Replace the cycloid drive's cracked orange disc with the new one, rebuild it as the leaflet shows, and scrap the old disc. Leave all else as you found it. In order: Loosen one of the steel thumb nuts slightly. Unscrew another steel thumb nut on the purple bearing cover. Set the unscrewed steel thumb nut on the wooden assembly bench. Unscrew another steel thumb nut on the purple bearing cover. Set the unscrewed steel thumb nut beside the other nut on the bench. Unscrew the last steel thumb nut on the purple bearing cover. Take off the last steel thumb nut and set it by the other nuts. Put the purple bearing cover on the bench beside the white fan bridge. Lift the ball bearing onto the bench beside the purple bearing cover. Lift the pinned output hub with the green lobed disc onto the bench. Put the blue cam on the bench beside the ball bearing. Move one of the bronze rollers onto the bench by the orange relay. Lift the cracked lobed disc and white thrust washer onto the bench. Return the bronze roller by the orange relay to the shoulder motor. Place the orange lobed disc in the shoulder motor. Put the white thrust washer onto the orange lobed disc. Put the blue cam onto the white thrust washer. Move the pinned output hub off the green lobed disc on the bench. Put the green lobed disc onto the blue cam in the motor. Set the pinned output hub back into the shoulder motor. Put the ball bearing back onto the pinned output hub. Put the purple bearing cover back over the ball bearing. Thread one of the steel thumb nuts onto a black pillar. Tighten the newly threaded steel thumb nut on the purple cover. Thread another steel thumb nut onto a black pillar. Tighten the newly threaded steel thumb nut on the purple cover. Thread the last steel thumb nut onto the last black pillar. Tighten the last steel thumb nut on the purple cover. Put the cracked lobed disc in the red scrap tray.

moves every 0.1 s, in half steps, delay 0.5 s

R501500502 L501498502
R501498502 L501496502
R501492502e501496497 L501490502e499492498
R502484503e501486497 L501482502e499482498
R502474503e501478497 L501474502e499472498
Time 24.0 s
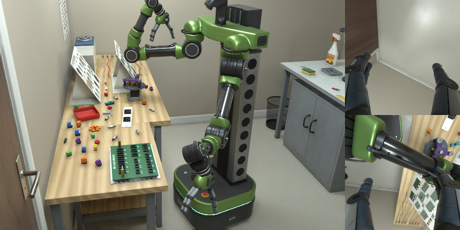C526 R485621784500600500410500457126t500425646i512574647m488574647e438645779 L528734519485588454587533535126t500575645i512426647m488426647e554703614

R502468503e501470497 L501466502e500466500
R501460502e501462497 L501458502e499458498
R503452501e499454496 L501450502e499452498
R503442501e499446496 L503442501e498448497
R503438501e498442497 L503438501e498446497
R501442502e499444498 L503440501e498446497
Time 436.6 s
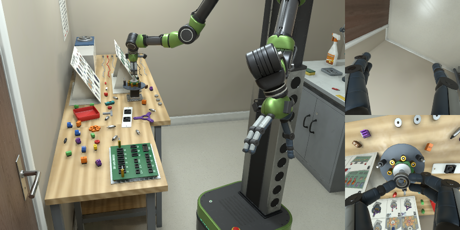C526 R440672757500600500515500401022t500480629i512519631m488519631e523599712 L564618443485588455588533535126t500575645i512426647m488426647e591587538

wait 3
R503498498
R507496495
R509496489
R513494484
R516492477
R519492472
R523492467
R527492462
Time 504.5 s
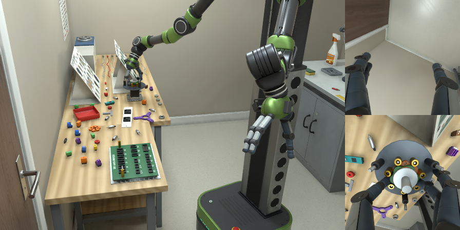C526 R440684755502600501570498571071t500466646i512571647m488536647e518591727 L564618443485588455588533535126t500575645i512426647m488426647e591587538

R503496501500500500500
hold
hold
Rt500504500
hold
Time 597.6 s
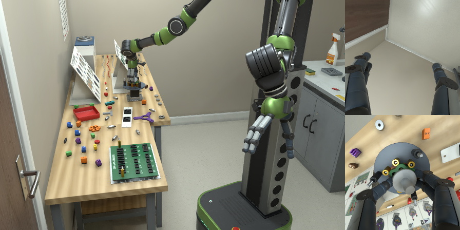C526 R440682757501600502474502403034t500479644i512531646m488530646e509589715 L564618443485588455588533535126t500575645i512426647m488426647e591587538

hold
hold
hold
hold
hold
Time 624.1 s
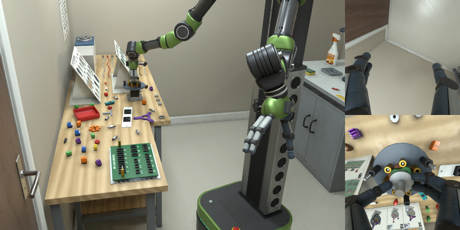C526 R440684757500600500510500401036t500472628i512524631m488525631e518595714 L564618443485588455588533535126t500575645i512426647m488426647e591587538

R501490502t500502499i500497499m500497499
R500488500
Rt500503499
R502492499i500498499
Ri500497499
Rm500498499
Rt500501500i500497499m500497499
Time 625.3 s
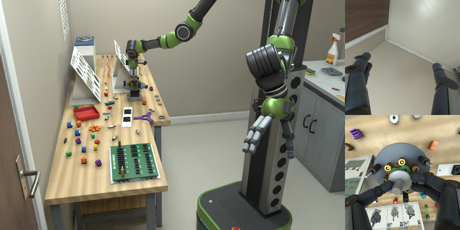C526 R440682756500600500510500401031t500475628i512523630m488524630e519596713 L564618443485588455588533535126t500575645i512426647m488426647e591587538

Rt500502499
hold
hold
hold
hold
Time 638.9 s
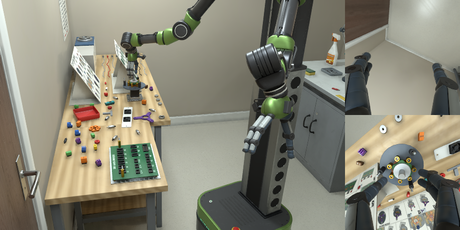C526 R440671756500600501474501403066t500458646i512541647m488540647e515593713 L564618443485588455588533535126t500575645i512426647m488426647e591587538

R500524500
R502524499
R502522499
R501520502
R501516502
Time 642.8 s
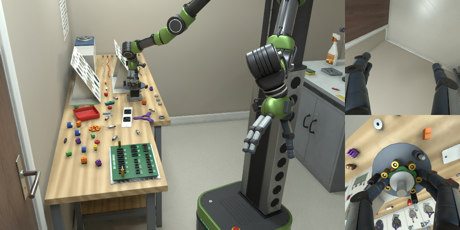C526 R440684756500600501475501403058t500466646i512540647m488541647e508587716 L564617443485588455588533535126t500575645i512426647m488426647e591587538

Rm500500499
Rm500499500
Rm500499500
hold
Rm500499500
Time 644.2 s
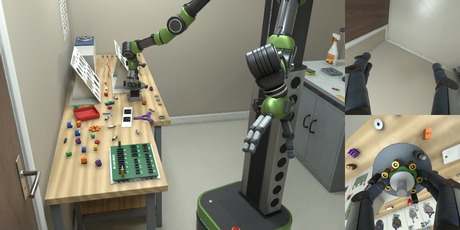C526 R440684757500600502475502403058t500467646i512541646m488543646e508587716 L564617443485588454588533535126t500575645i512426647m488426647e591587538

hold
hold
Rm500489499
hold
hold
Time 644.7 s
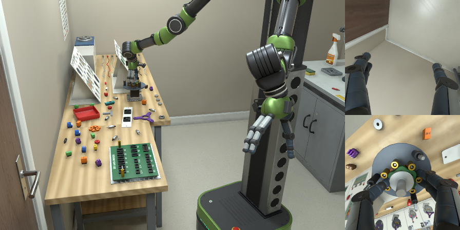C526 R440684756500600502475501403050t500471644i512535646m488540646e508587715 L564618443485588455588533535126t500575645i512426647m488426647e591587538

hold
hold
hold
hold
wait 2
R502496499
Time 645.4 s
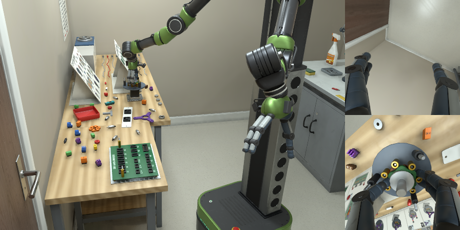C526 R440684756500600501475501403049t500472645i512535646m488539646e508587716 L564617443485588455588533535126t500575645i512426647m488426647e591587538

R503494501
R503494501500500500500
R503492501
R503492501
R503490501
hold
R503492501
hold
R503494501
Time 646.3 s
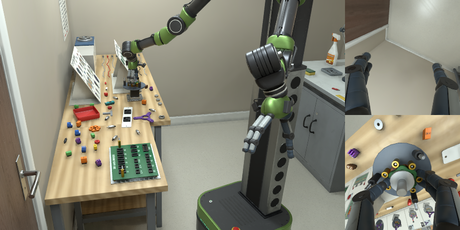C526 R440684757500600502475502403048t500472645i512535646m488539646e508588715 L564617443485588454588533535126t500575645i512426647m488426647e591587538

hold
hold
hold
hold
hold
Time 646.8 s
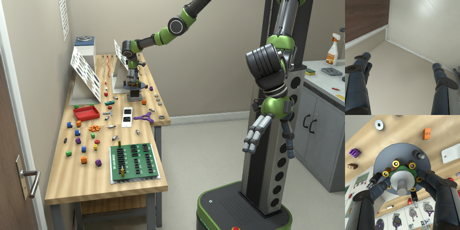C526 R440683757500600502474502403047t500473645i512535646m488539647e509588715 L564617443485588454588533535126t500575645i512426647m488426647e591587538

hold
hold
hold
hold
hold
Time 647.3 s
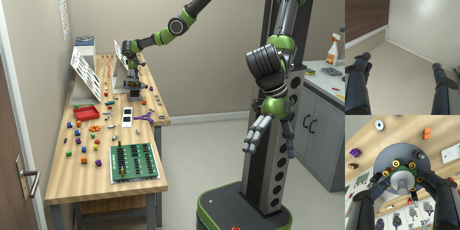C526 R440683757500600502474502403047t500473645i512535646m488539647e509589715 L564617443485588454588533535126t500575645i512426647m488426647e591587538

hold
hold
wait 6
R502496499
hold
R502494499
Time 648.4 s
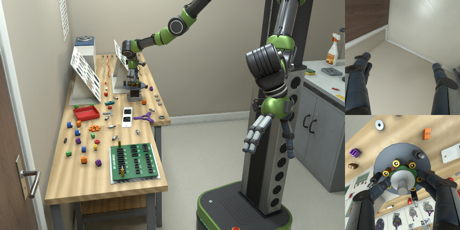C526 R440683757500600502474502403047t500473645i512535646m488539647e509589715 L564617443485588455588533535126t500575645i512426647m488426647e591587538

R502492499t500513497i500491499m500489499
hold
R503492501i500492499
R503492501i500493499
R503492501
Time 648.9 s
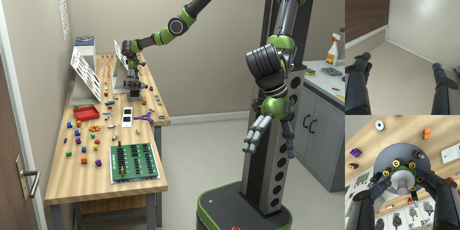C526 R440683757500600502474502403047t500473645i512535646m488539647e509589715 L564617443485588454588533535126t500575645i512426647m488426647e591587538

R502494499
R502494499
Ri500492498m500488498
hold
hold
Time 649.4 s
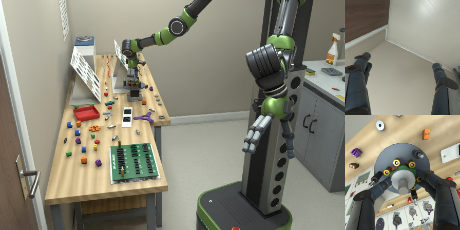C526 R440681757500600502475502403046t500473645i512534646m488539647e510589715 L564617443485588455588533535126t500575645i512426647m488426647e591587538

hold
hold
hold
hold
hold
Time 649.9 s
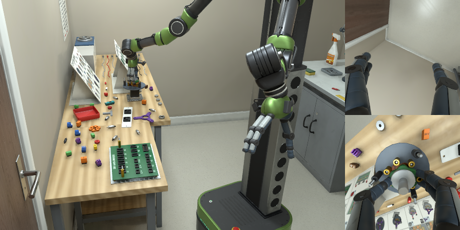C526 R440681757500600502475502403046t500474645i512534646m488539647e511590715 L564617443485588454588533535126t500575645i512426647m488426647e591587538

R503498501
hold
R504498502
R503496505
hold
R505498507
hold
hold
R505498504
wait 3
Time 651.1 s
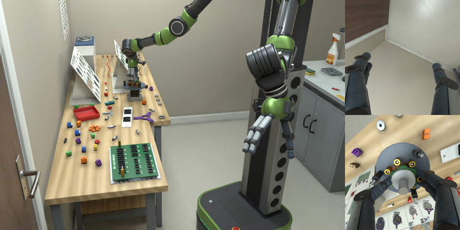C526 R440681757500600501475501403046t500474645i512534646m488539647e511590715 L564618443485588455588533535126t500575645i512426647m488426647e591587538

hold
hold
hold
hold
hold
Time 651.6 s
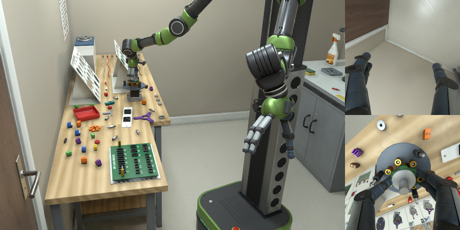C526 R440681758500600501475501403046t500474645i512535646m488540646e511590715 L564618443485588455588533535126t500575645i512426647m488426647e591587538

R505498504
R506498505
hold
R507498507
R506498508
R506496508
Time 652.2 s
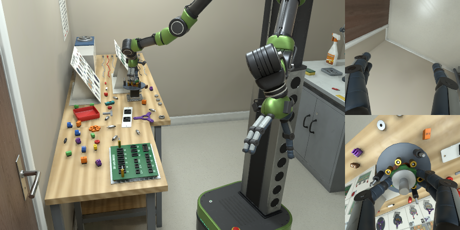C526 R440681758500600501474501403046t500474645i512535646m488540646e511590715 L564618443485588455588533535126t500575645i512426647m488426647e591587538

hold
hold
hold
hold
hold
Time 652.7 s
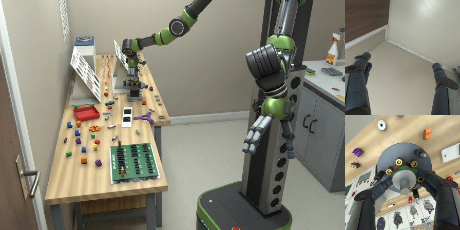C526 R440681758500600501475501403046t500476645i512536646m488541646e511590715 L564618443485588455588533535126t500575645i512426647m488426647e591587538

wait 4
R503498505
R505500504
R504500502
hold
hold
Rt500508498i500490499m500509500
Rm500510500
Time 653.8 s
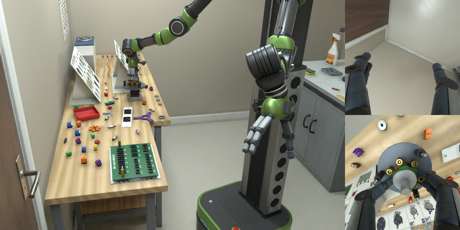C526 R440681758500600501475501403046t500476644i512536646m488542646e511590716 L564618443485588455588533535126t500575645i512426647m488426647e591587538

Rm500510499
Ri500489499m500510499
Ri500488499m500509499
Rm500501500
Rm500496500
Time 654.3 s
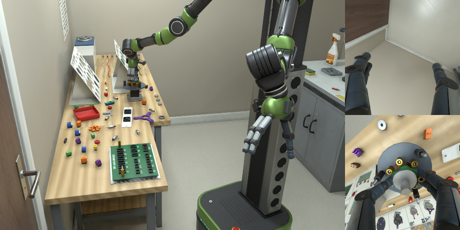C526 R440681758500600501475501403048t500477644i512537646m488546647e511589716 L564618443485588455588533535126t500575645i512426647m488426647e591587538

hold
hold
hold
hold
hold
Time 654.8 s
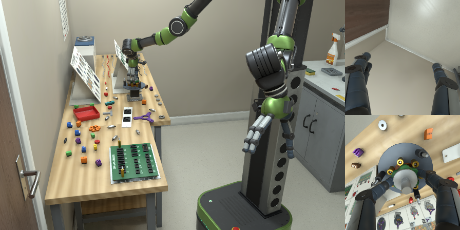C526 R440681759500600501475501403053t500477644i512537647m488557646e511589716 L564618443485588455588533535126t500575645i512426647m488426647e591587538

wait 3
Rt500505501i500492500m500493501
Ri500494501m500490501
Rm500493502
Rt500505500m500490500
Rm500490500
Rt500505501i500493500m500490500
Rt500505500m500490499
Rm500490499
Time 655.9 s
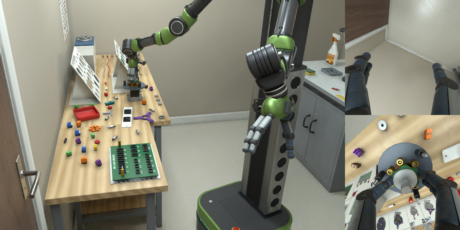C526 R440681758500600502475502403049t500477646i512538647m488548646e511589716 L564618443485588455588533535126t500575645i512426647m488426647e591587538

Rt500504500m500490499
Rm500490498
Ri500496500m500491498
Rm500491498
Rm500491498
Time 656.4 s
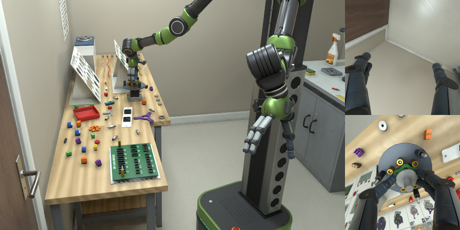C526 R440681758500600502474501403041t500478648i512536648m488537647e511589716 L564618443485588455588533535126t500575645i512426647m488426647e591587538

Ri500498500m500491498
Rt500502500m500491497
Ri500498500
Rm500491497
Rt500503500i500497500
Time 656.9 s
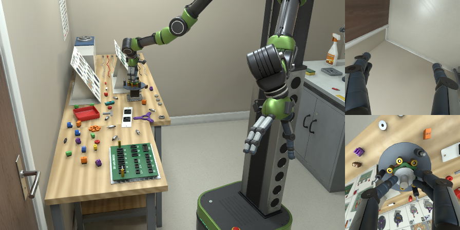C526 R440680758500600502475502403032t500481648i512532648m488529645e511589716 L564618443485588455588533535126t500575645i512426647m488426647e591587538

Rt500503501m500493499
Rm500494500
R503510501500500500500m500494500
Rt500502500m500494499
Rt500503500m500493498
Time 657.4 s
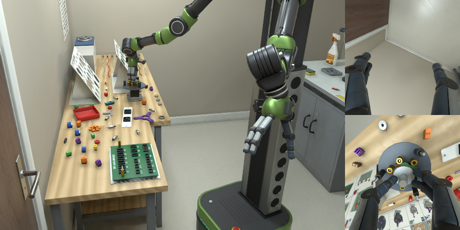C526 R440680758500600502475502403028t500481648i512530648m488523643e511589716 L564618443485588455588533535126t500575645i512426647m488426647e591587538

Ri500497500m500493498
Rm500493498
Rt500503500m500494498
Rm500493498
Ri500496501m500494498
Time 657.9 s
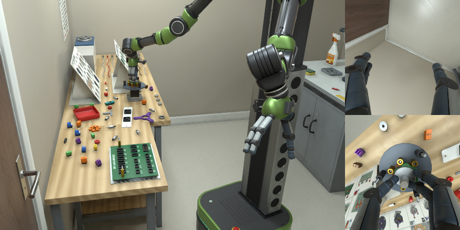C526 R440680758500600502475502403021t500484649i512530648m488514642e510589715 L564618443485588455588533535126t500575645i512426647m488426647e590587538

Rt500502501m500494498
Rm500494498
Rt500502500i500496500m500494498
Rt500502500i500496500m500494498
Rm500494497
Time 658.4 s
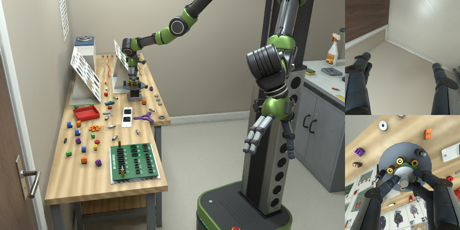C526 R440680758500600502475502403016t500485649i512530648m488506640e510589716 L564618443485588455588533535126t500575645i512426647m488426647e591587538

Rt500502500m500495498
Rt500502499i500492500m500501502
R503508501t500493495i500490498m500523510
R503502501t500483495i500499498m500533510
R503498501t500476496i500510498m500535507
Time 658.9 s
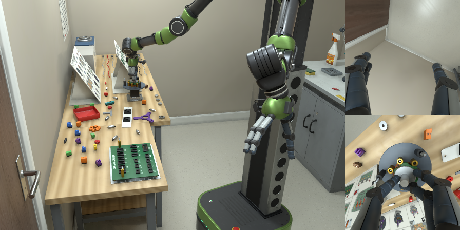C526 R440680758500600502475502403011t500486650i512530648m488499638e510589716 L564618443485588455588533535126t500575645i512426647m488426647e591587538

R503492501i500513499m500528504
R503494498t500492500i500508499m500516501
R501492494t500499501i500504500m500506500
R499492491i500501500m500499500
R499494491498500501500
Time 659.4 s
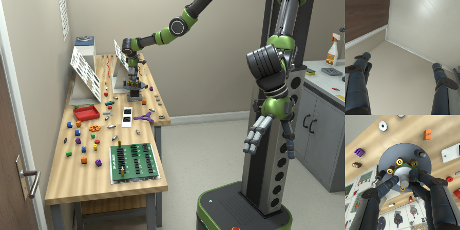C526 R440680758500600502475502403020t500480646i512523647m488511643e511590715 L564618443485588455588533535126t500575645i512426647m488426647e591587538

R500496493
hold
R502500499m500499500
hold
hold
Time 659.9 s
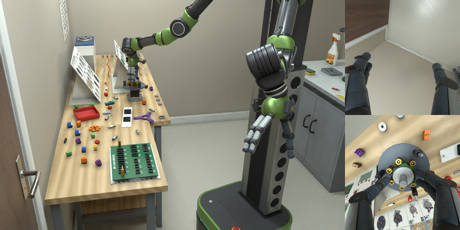C526 R440679757500600502475502403054t500464645i512534646m488536647e512591714 L564617443485588454588533535126t500575645i512426647m488426647e591587538

hold
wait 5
Rt500494500i500506500m500507500
hold
hold
Rm500502500
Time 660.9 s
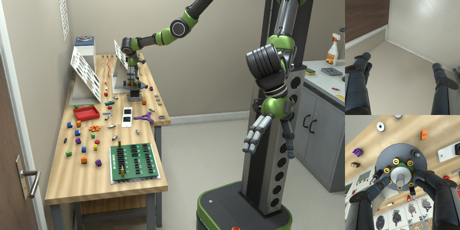C526 R440678756500600501475501403053t500465646i512534646m488534647e512591714 L564618443485588455588533535126t500575645i512426647m488426647e591587538

Rt500499500
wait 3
R503500501
R503502501
R503506501
R503510501
R502514499
R502514499
R502514499
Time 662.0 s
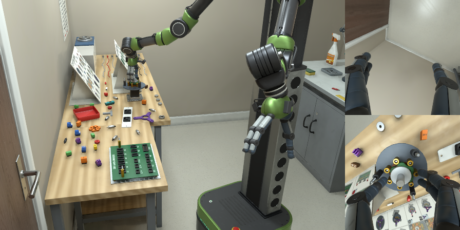C526 R440679756500600501475501403065t500459646i512540646m488540647e512591714 L564618443485588455588533535126t500575645i512426647m488426647e591587538

R504512499
R504512499
R503508501
R503506501
R503504501
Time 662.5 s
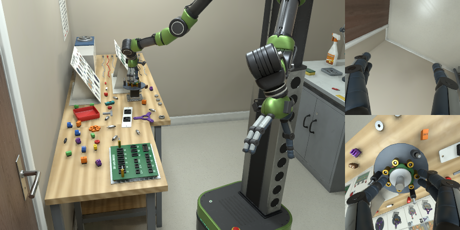C526 R440681756500600501474501403065t500459646i512540646m488540647e511590715 L564618443485588455588533535126t500575645i512426647m488426647e591587538

Rt500499500
hold
hold
hold
hold
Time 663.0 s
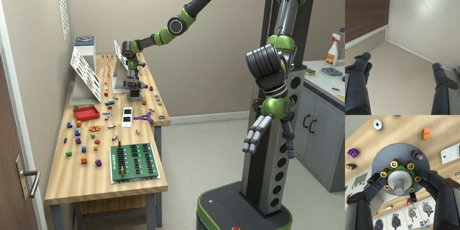C526 R440684756500600501475501403065t500459646i512540646m488541647e509588715 L564618443485588455588533535126t500575645i512426647m488426647e591587538

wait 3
Rt500505500i500495500m500495500
R504500502
Rt500505500i500495500m500500499
Rt500505500i500501500m500501500
Rt500505500i500501500
Rt500505500
Rt500505500
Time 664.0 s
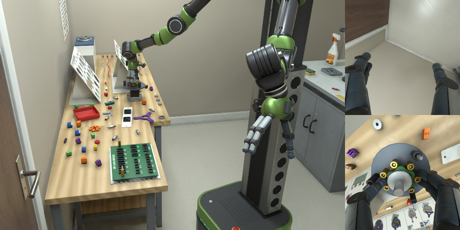C526 R440684756500600501475501403062t500460646i512538646m488540647e508588715 L564618443485588455588533535126t500575645i512426647m488426647e591587538

Rt500505500
Rt500505500
Rt500506500
hold
Rt500506499
Rt500507499
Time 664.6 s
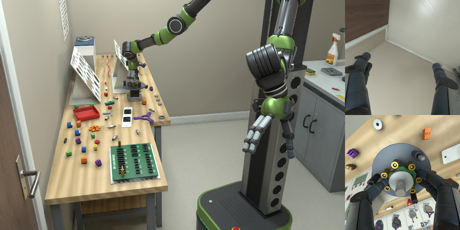C526 R440684756500600501474501403057t500466646i512538646m488541647e508588715 L564617443485588455588533535126t500575645i512426647m488426647e591587538

hold
hold
Rm500500499
Rt500505499i500498500m500498500
Rt500509498i500494500m500494500
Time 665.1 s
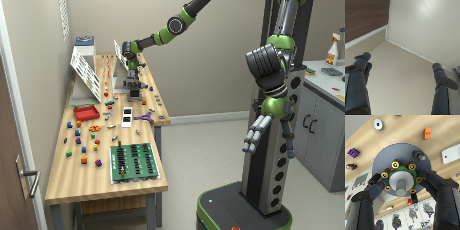C526 R440684756500600501474501403056t500467646i512538646m488541647e508587716 L564617443485588455588533535126t500575645i512426647m488426647e591587538

Rt500514496i500490499m500490499
Rt500515496i500489499m500489499
Rt500514497m500490499
Rt500514497i500492499m500490499
hold
Ri500488498m500490499
R502502496
hold
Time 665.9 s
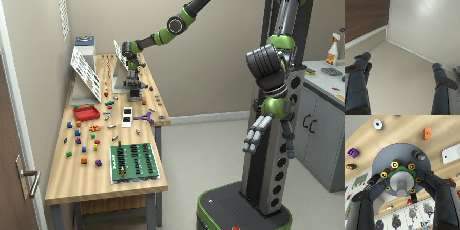C526 R440684756500600501474501403048t500471645i512533646m488538646e508587715 L564618443485588455588533535126t500575645i512426647m488426647e591587538

hold
hold
hold
hold
Rt500515497i500491499m500492499
Rt500519496
